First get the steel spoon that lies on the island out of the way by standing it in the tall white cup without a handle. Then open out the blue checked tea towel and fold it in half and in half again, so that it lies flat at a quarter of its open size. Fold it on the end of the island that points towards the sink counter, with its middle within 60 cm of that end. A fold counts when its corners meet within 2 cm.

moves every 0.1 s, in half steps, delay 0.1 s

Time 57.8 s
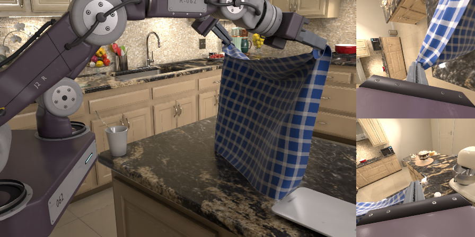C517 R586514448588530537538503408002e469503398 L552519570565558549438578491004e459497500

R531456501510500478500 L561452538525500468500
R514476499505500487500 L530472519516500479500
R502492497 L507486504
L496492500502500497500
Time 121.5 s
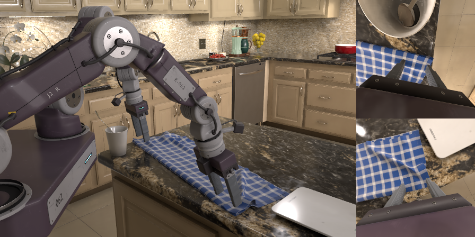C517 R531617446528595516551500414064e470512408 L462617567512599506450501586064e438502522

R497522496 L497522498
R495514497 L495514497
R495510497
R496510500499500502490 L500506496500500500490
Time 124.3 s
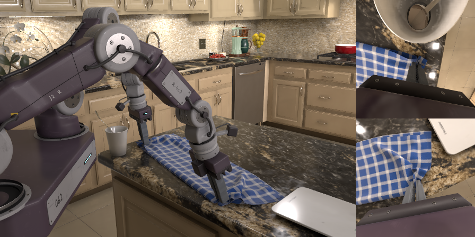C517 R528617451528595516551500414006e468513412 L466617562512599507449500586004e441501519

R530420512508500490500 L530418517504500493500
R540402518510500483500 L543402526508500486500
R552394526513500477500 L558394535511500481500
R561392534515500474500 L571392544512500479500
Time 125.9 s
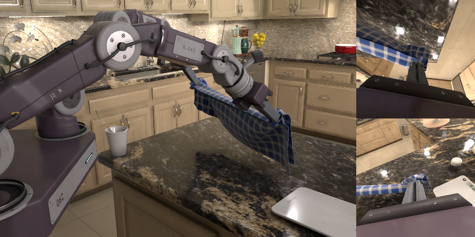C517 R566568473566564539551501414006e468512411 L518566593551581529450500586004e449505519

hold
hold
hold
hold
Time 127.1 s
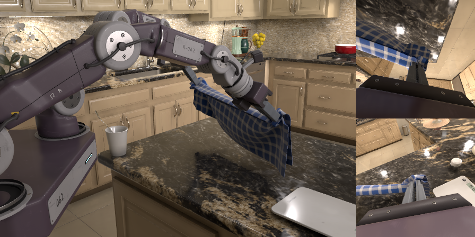C517 R566568473566564539551500414006e468512411 L518566593551581529450500586004e449505519

hold
hold
hold
hold
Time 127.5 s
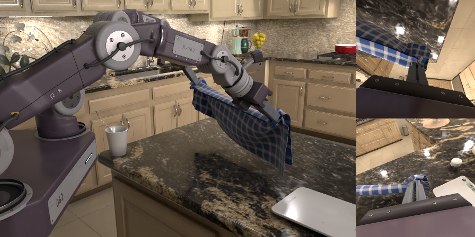C517 R566568473566564539551500414006e468512411 L518566593551581529450500586004e449505519

hold
hold
hold
hold
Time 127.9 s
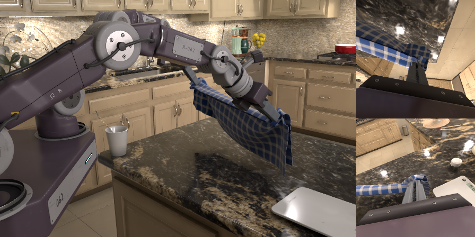C517 R566568473566564539551500414006e468512411 L518566593551581529450500586004e449505519

hold
hold
hold
hold
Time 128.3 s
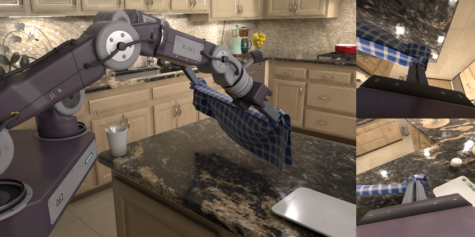C517 R566568473566564539551500414006e468512411 L518566593551581529450500586004e449505519

hold
hold
hold
hold
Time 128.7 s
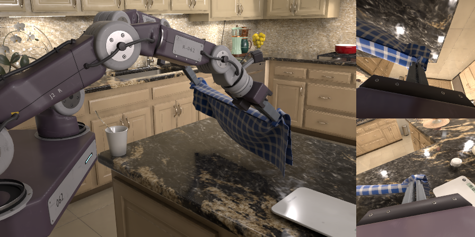C517 R566568473566564539551500414006e468512411 L518566593551581529450500586004e449505519

R499512497501500498500 L510514506503500495500
R498524499 L521530512505498491500
R493536496 L511544509504498493500
R483542490498500503500 L489550496
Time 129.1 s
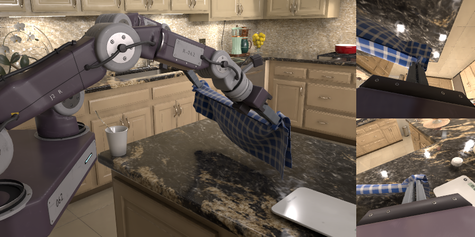C517 R566573473566563539551500414006e469513411 L521571595554579531449501586004e450507520

R464546478495500509500 L456548476501500503500
R448546466490500513500 L427544459497500510500
R437548461489500517500 L408544451492500514500
R432554458488500521500 L401550447490500517500
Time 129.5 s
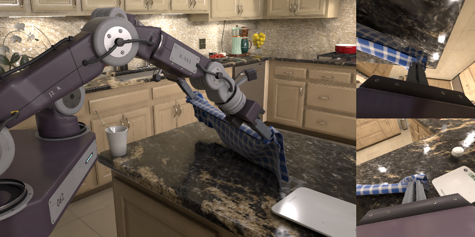C517 R557583468561571536551500414006e466509410 L508582588550581529449500586004e445500517

R432564458486500524500 L398558448487500523500
R434572459484500525500 L399566446484500525500
R433578460483500527500 L398574445482500529500
R431582459482500529500 L399580444482500533500
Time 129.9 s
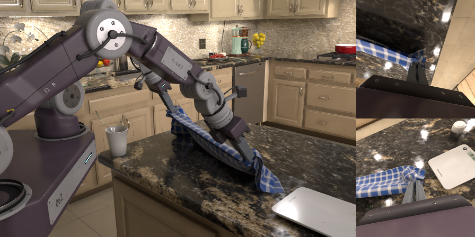C517 R543597460548583528551500414006e465507410 L487596577536591520449501586004e440497516

R436582460483500530500 L406582448481500535500
R441580463484500528500 L416582453483500531500
R452570471488500521500 L430576461485500526500
R463556477490500515500 L444562469490500522500
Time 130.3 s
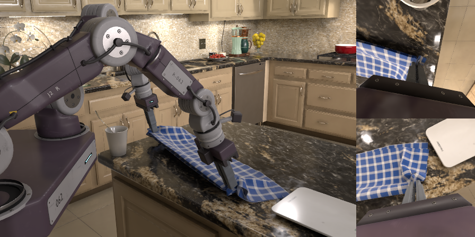C517 R532613453532593519551500414006e468512411 L471613567516598508449501586004e441501520

R475536484 L462542479494500515500
R483520489498500503500 L477524487496500507500
R490510492 L488510493
hold
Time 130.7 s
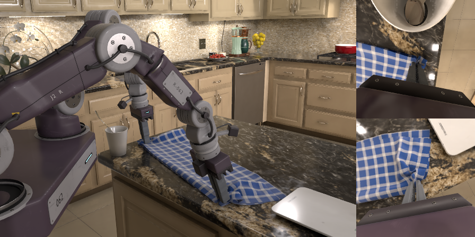C517 R528619451528594517551500414006e469513412 L465619564509599505449501586004e441504522

L498498499502500501500
hold
hold
R500504491500500500512 L494502503500500500514
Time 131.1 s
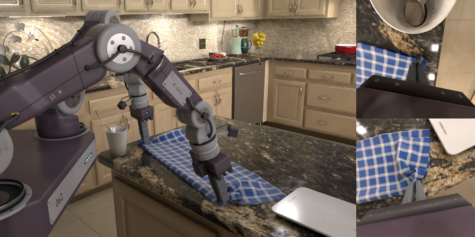C517 R528619451528594517551500414006e469513412 L465619564509599505449500586004e442504522

R506506485500500500530 L491504509500500500532
R508506482 L490502513
R508504482499500502537 L490502513500500500518
R509506480 L490502515
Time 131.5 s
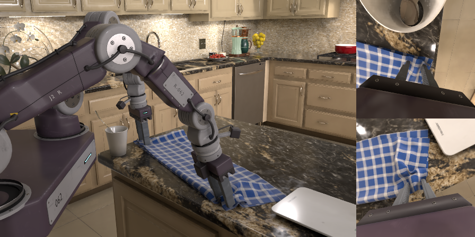C517 R530619448528594517551500414053e470513410 L463620567509599505449500586054e441505523

R509506480500500500512 L490502515500500500512
R506504481 L490502513
R506504485 L491500511
R503496490 L494492506
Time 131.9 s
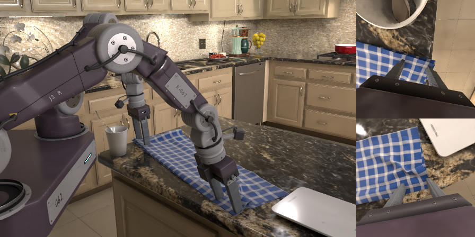C517 R531619445529594517551500414065e471513409 L461620570509599505449500586066e439506525

R505480496 L501476503
R515444510502500497500 L524440511504500493500
R522414522503500495500 L542414519507500488500
R515436515502500497500 L530436512506500490500
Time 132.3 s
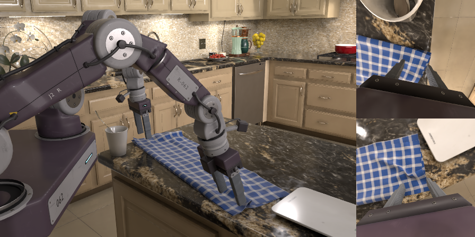C517 R535609447530594518551500414065e468509408 L466609573513599508449500586066e439501521

R504476505 L510476503
L501498498
R499500502
hold
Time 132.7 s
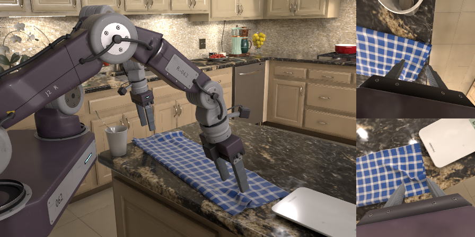C517 R535606448530594518551500414065e468509408 L468606574515598509449500586066e438500520

hold
hold
L497498498
hold
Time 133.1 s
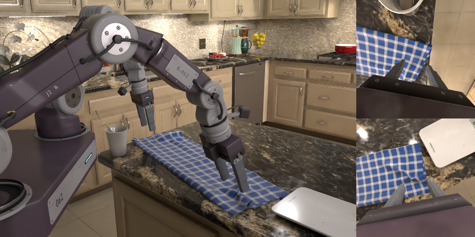C517 R535606448531594518551500414065e468509408 L467606574515598509449500586066e438500520

hold
hold
R502502505505476496515 L520522484504500493477
R504508514509452491500 L541548475507500488478
R506510517511444488500 L541554479507500488500
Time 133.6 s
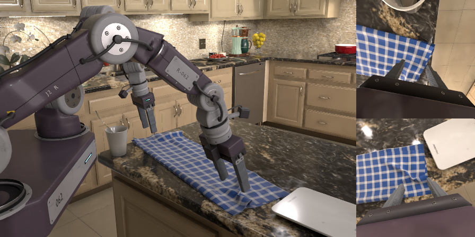C517 R536607450529592526565501424080e469509406 L472611571519598511449501586059e440502521

R505510519513442489500 L532546492506500490500
R505510519512442491500 L531528506508500490500
R503508520513442489500 L536510518508500490500
R501508519513442489500 L545500525506500490500
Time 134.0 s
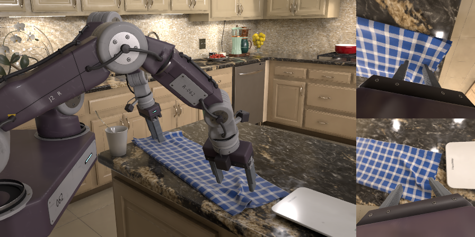C517 R537609454521587544590500457080e474514402 L479618572525596515449500586044e443506523

R501512514510446490500 L552498529505500491500
R501528507508466493500 L556496531505500491500
R499544502 L554496530505500491500
R498538499 L548498529505500491500
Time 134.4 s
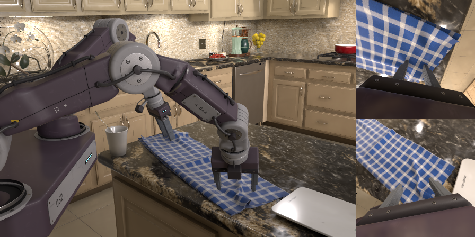C517 R538615457512584553598497482080e479523401 L491618579531593518449500586044e448512525

R498524499500500500506 L543498526504500493500
R500510500500494500500 L533498518
R503502502500490500513 L523500513
R506504501500488500500 L513502505504500500500
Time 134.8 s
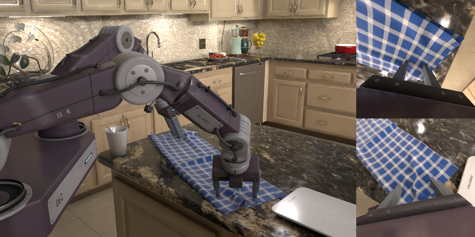C517 R538618457510584554599497485095e481527401 L499619584533592519449500586044e451517526

R508504502500486500507 L505502503508500502510
R508502502500488500500 L498502503
R506502501498490499500 L494502506502500501514
R503502502 L492502510
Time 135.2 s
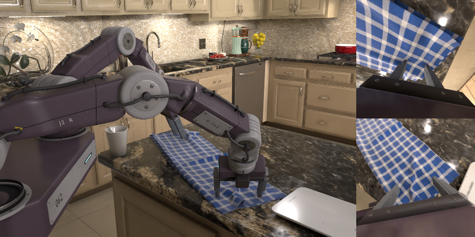C517 R540618458504584554600498494102e483534401 L499619585532592522449497586065e451517526

R502500501 L490502510500500500507
R500492500 L491502509
R500476500 L492502507
R498444499501500498500 L494502503500500500500
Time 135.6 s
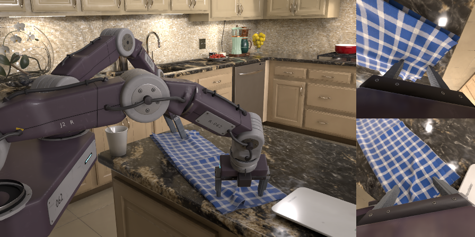C517 R540617458505584554600498495102e482533401 L498619587532592522449497586072e450518527

R498424499 L496500500
R497444498 L496490500497500498500
R497478498 L497476498495500497500
L493446496496500500500
